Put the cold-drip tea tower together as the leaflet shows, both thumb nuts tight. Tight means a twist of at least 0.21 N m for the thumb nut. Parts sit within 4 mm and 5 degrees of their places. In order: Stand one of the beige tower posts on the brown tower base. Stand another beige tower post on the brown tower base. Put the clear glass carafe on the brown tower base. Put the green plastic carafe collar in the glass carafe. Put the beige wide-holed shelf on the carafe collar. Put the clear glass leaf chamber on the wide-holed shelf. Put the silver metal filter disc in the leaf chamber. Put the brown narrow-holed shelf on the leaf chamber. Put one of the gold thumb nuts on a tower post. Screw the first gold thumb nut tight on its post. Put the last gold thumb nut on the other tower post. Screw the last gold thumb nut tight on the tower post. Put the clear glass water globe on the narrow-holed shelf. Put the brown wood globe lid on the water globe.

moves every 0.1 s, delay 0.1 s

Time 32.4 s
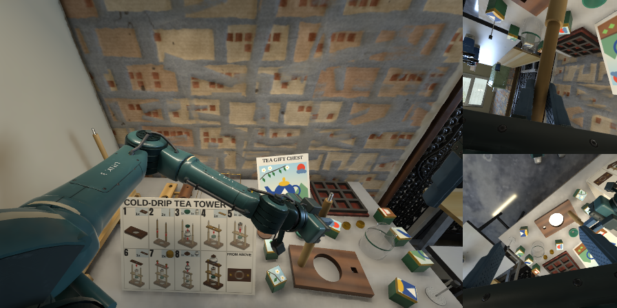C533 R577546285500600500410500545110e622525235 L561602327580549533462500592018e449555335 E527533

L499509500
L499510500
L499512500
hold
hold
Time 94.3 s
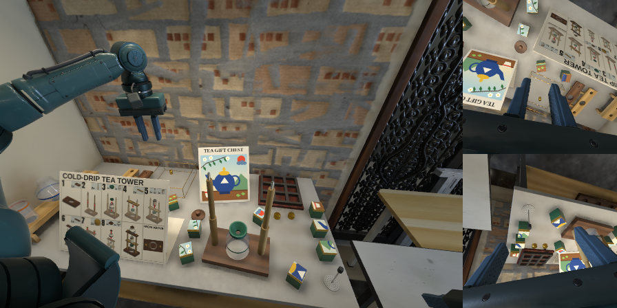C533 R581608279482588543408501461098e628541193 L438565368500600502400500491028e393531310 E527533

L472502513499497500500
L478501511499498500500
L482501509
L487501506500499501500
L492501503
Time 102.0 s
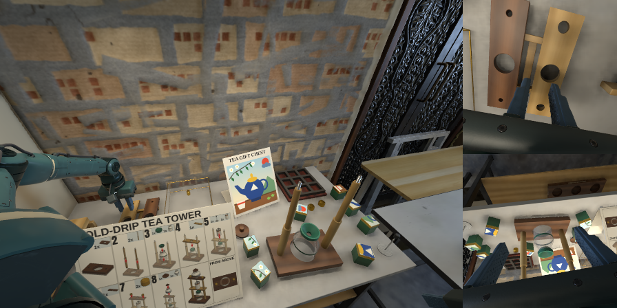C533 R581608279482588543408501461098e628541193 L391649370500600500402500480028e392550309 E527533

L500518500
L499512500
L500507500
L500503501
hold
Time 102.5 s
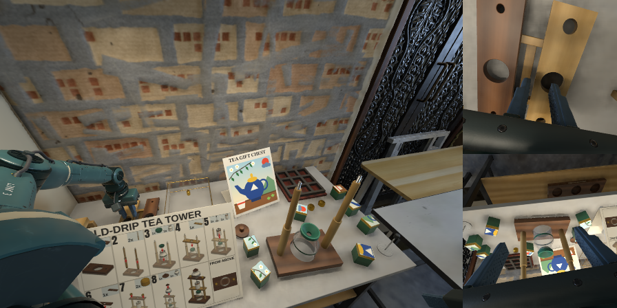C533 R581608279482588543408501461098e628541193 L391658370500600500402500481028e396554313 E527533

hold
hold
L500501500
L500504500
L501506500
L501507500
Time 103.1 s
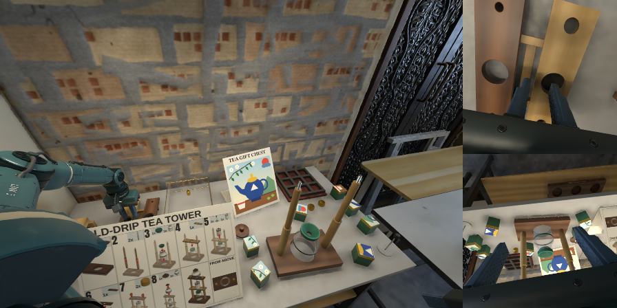C533 R581608279482588543408501461098e628541193 L391659370500600500402500481028e397555313 E527533

L501509499
L501510499
L500510499
L500508499
L500506500
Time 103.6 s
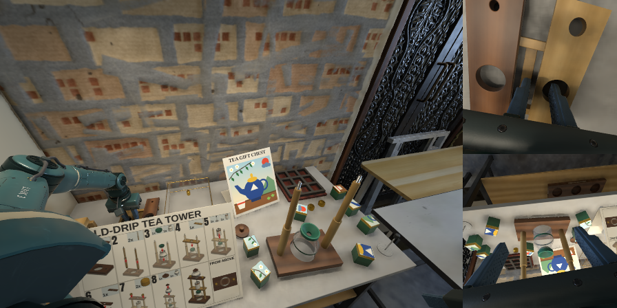C533 R581608279482588543408501461098e628541193 L391664370500600500402500481028e399558314 E527533

L500504501
L500503500
hold
hold
hold
L500499500501500500472
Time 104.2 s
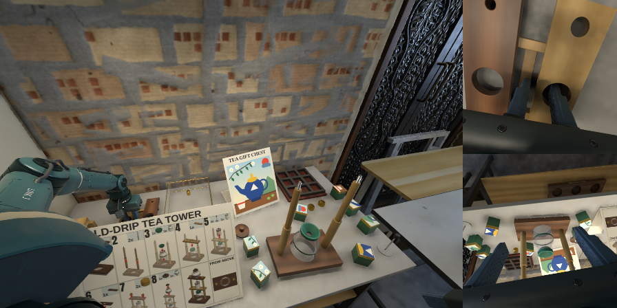C533 R581608279482588543408501461098e628541193 L392666370500600500402500481028e400560315 E527533

hold
L500500500500500500500
hold
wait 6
L500499500
L500497500
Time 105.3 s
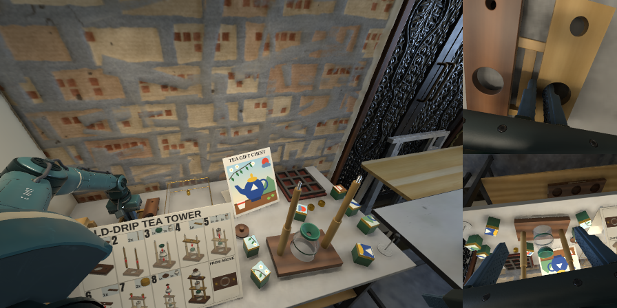C533 R581608279482588543408501461098e628541193 L392666370500600501402500481012e399560315 E527533

L499494500
L499491500
L500489500
L500489500
L500490500
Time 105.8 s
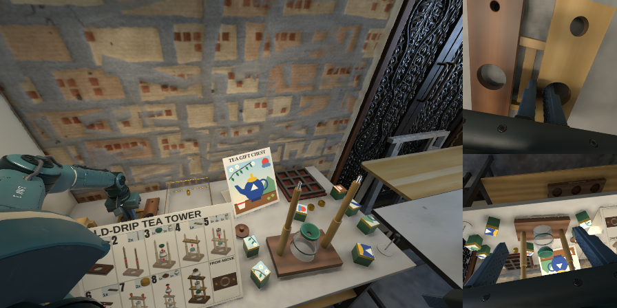C533 R581608279482588543408501461098e628541193 L391662370500600501402500481012e397557314 E527533

L500491500
L500494500
L500498500e501497502
hold
hold
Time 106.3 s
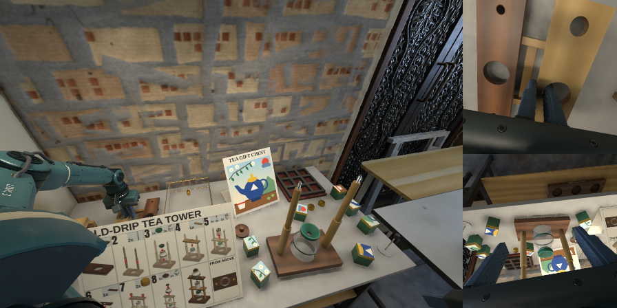C533 R582608279482588543408501461098e628541193 L391659370500600500402500481012e396554313 E527533

L500497500
L501493500
L501488500
L501483500500501500500
L502475500
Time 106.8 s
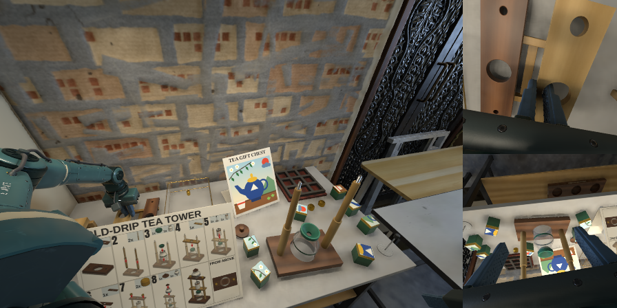C533 R581608279482588543408501461098e628541193 L392656370500600501402500481012e394553312 E527533

L503469500500501500500
L504462501499502500500
L503458501499502500500
L503456501500502500500
L503456500500502500500
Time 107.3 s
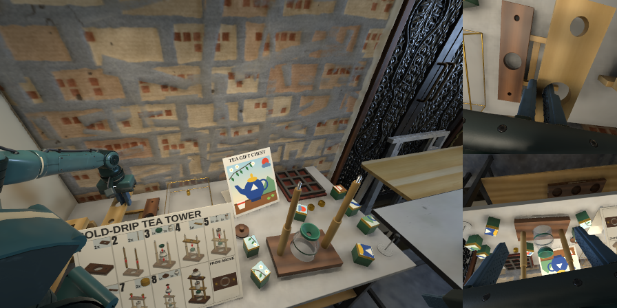C533 R581608279482588543408501461098e628541193 L393640370500600500401500483012e387546304 E527533

L503457500
L504457501499502500500
L504456501
L504457500500502500500
L508457500500502500500
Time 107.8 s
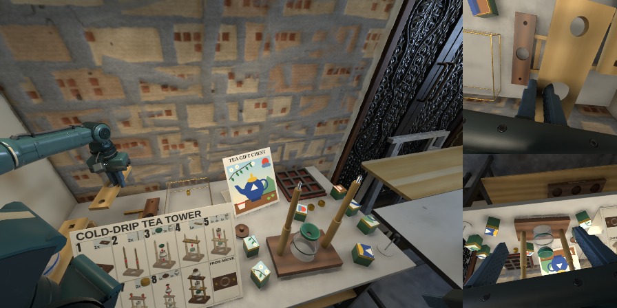C533 R581608279482588543408501461098e628541193 L395615371500600500401500487012e383544298 E527533

L514459500499503500500
L523464499499507500500
L531470497500511500500
L537477494500513500500
L540482492500513500500
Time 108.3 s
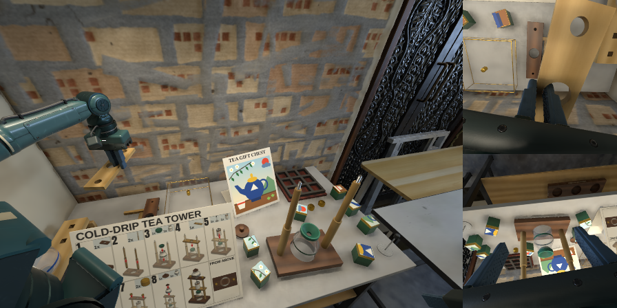C533 R581608279482588543408501461098e628541193 L403593370500600500400500496012e383542298 E527533

L541485492500512500500
L541485492499512500500
L541485492499513500500
Re499500500 L540484493500513500500e511489513
L540484493500512499500e512487513
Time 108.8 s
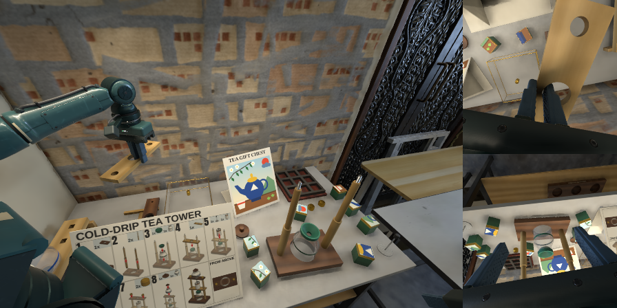C533 R581608279482588543408501461098e628541193 L428583366499600500403499522012e387540304 E527533

L541484494500512499500
L541485495500513500500
L541486495500513500500
L541486494500512500500
L541485494500512500500
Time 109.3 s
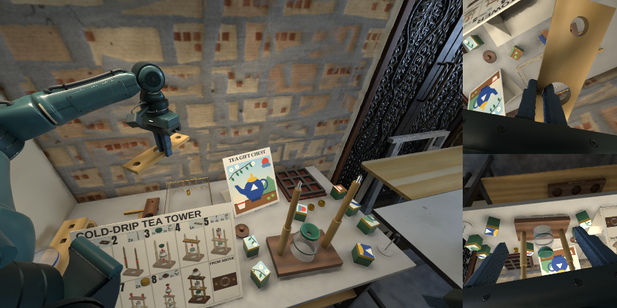C533 R582608279482588543408501462098e628542193 L450574363500600500411500545012e396534313 E527533

L541485494500513500500e523487516
L542486492500513500500e526485516
L543489491500512500500e527487515
L543492491500511499500e530489515
L543495490500510499500e529491513
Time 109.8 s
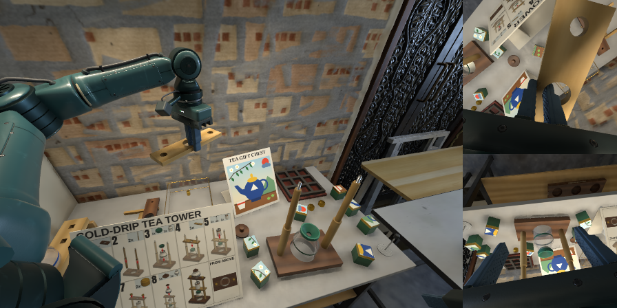C533 R581608279482588543408501461098e628542193 L474567359499600500424499565012e410527323 E527533

L543497488500509500500e530492512
L543498488500509500500e532492511
L543499489500510499500
L543500489500510499500
L542500487500509500500
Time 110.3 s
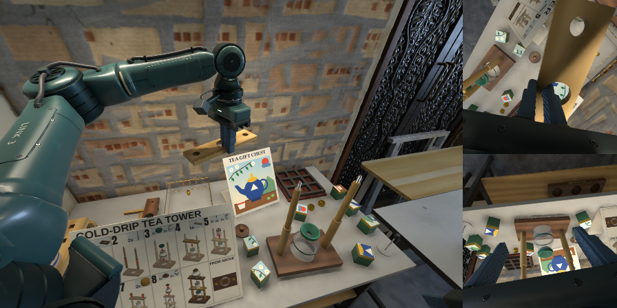C533 R581608279482588543408501461098e628542193 L498565353500600500438500578012e427522329 E527533

L542501486500509500500
L543502485500510500500e537495503
L543501486500510500500
L542500487500509499500
L541500487500509499500
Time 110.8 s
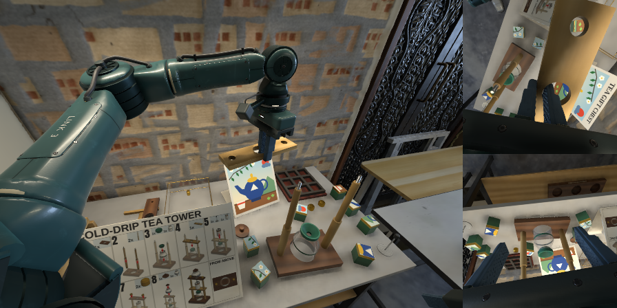C533 R581608279482588543408501461098e628542193 L522566345499600500453500589012e449520332 E527533

L540500486500509500500
L541499486501510500500e540498492
L542498487501510499500e540497489
L540498488500509499500e539498487
L537498489500508500500
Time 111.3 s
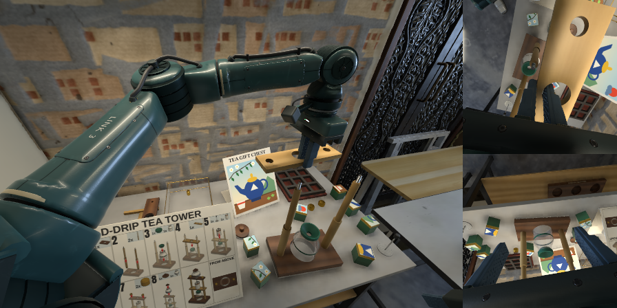C533 R581608279482588543408501461098e628542193 L545565338500600500470500596012e471520329 E527533

L532498490500507500500
L526500491500506499500
L519504494501504499500
L513508497501503500500
L507511499
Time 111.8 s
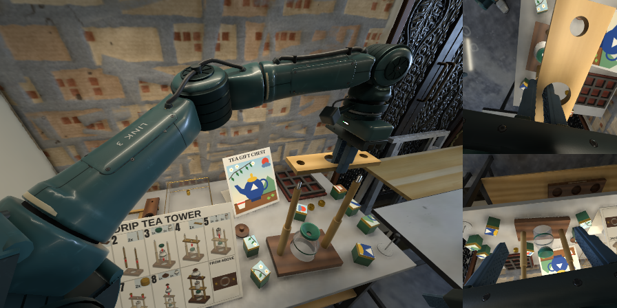C533 R581608279482588543408501461098e628542193 L561565333500600500482500598012e487521322 E527533

L502513499
L500514499
L499513500
L500510500
L500507500
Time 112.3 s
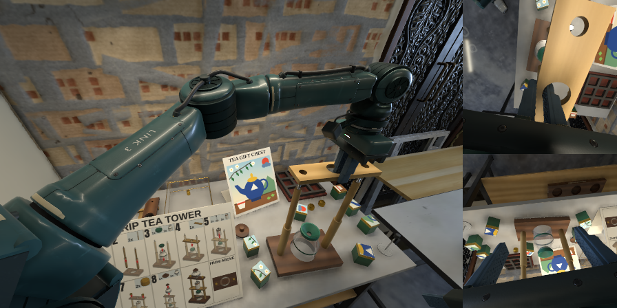C533 R581608279482588543408501461098e628542193 L563573333500600500484500599012e489525322 E527533

L500504500
hold
hold
hold
L500501499
L500503499500501499500
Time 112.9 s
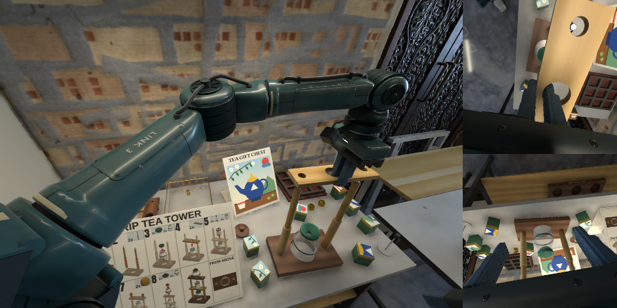C533 R581608279482588543408501461098e628542193 L563575333500600500484500599012e489526323 E527533

L500505500e497500502
L500504500e498497500
L500504499e499500500
L500505499
L500505500
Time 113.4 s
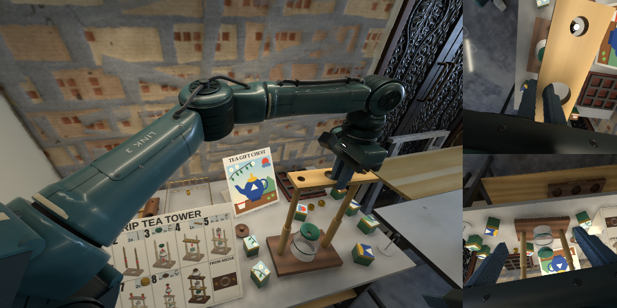C533 R581608279482588543408501461098e628542193 L563577332501600500485500599012e488526323 E527533

L500505500
L500505500
L500505500
L500505500
L500504500
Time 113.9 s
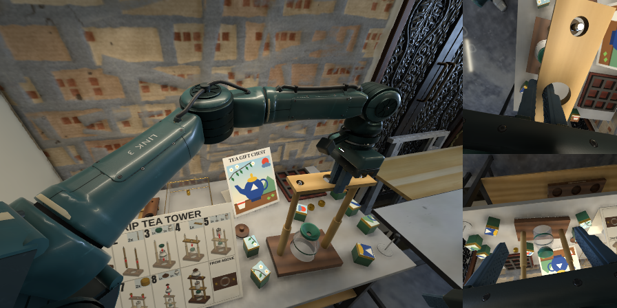C533 R581608279482588543408501461098e628542193 L563580332501600500485500599012e488528324 E527533

L500503500
hold
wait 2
L499501500
L499502500
L500503500
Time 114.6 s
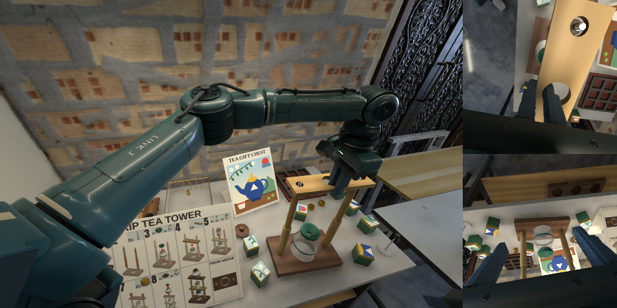C533 R581608279482588543408501461098e628542193 L563581332501600500485500599012e488529324 E527533

L500503500
L500502500
L500502500
L500503500
L500503500
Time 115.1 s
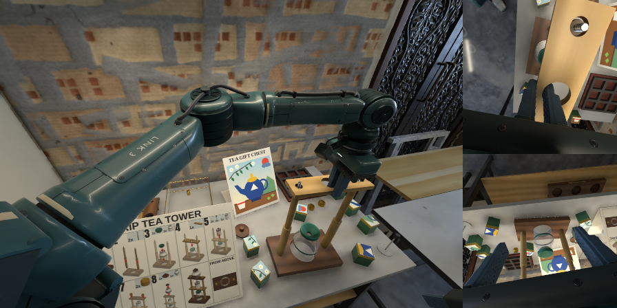C533 R581608279482588543408501461098e628542193 L563583332501600500485500599012e488529324 E527533

L500502500
L500502500
hold
hold
hold
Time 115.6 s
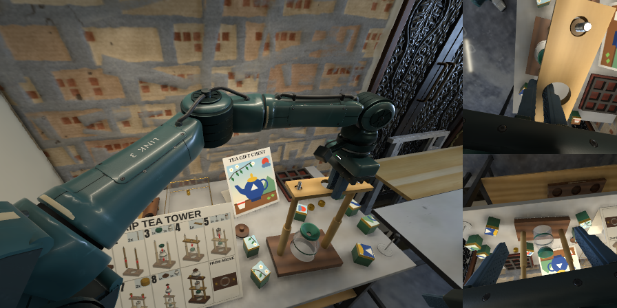C533 R581608279482588543408501461098e628542193 L563585332501600500485500599012e488530324 E527533

L500501500
L500502500
L500505501
L500507501
L500510500
L500512500
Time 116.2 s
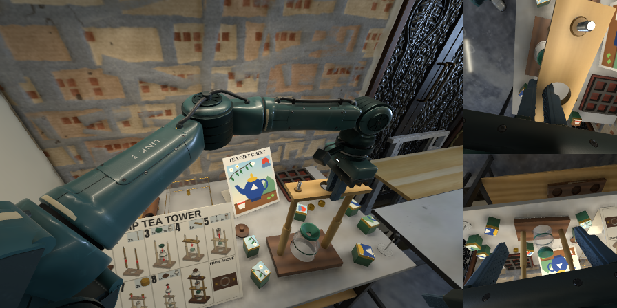C533 R581608279482588543408501461098e628542193 L563587332501600500485500599012e488531324 E527533

L501514500
L501515499
L500517499e500504500
Re501497500 L500518500e500504500
L500517500e500510501
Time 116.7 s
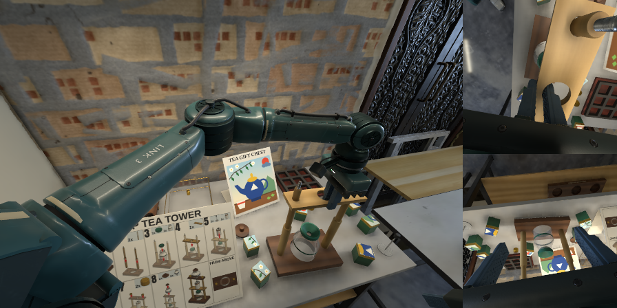C533 R581608279482588543408501461098e628542193 L563595332501600500485500599012e488535325 E527533

L500517499e499511501
L500518499e500508500
L499518500
L500517500
L500516501
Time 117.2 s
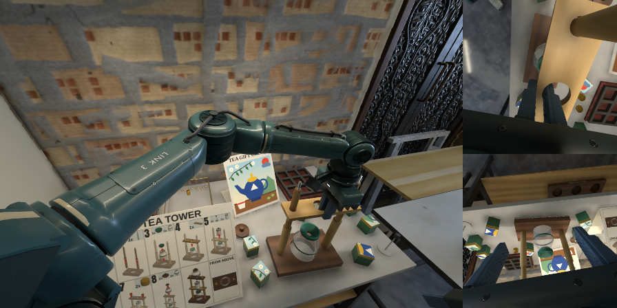C533 R581608279482588543408501461098e628541193 L563606332501600500485500599012e488540325 E527533

L500517500
L500516500
L500514500
L501513500
L501511500
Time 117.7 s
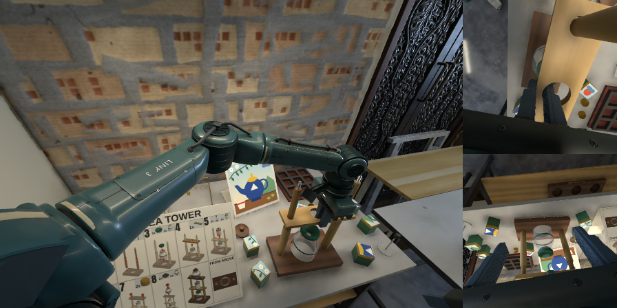C533 R581608279482588543408501461098e628541193 L563615332501600500485500599012e489545325 E527533

L500509500
L500505500
L500502500
L500501500
hold
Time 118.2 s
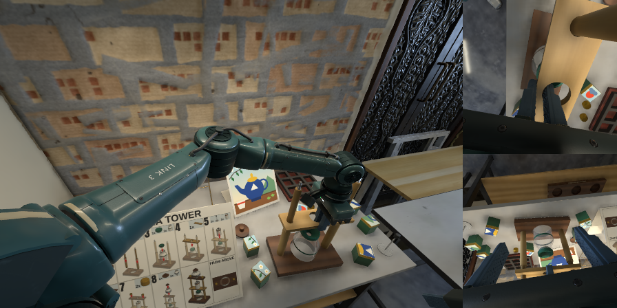C533 R581608279482588543408501461098e628541193 L563618332501600500485500599012e490547324 E527533

hold
hold
L499502500
L499505500
L500507501
L500507501
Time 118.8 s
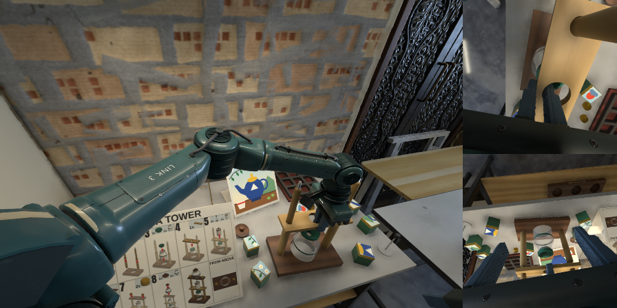C533 R581608279482588543408501461098e628541193 L563619332501600500485500599012e489548324 E527533

L500506500
L500505500
L500504500
L500503500
L500503500
